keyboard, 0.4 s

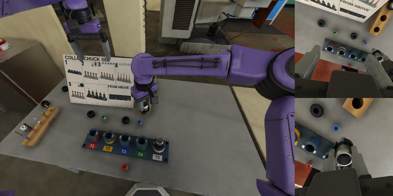R -13 423 325, 0 100 0, 82 0 57, 31. L -203 236 419, 0 100 0, 100 0 0, 94. Base. Head 0 49. Camera 1469, 0 75 66, 100 0 0

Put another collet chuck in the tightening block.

R> a6 f2 s47 q15 x10
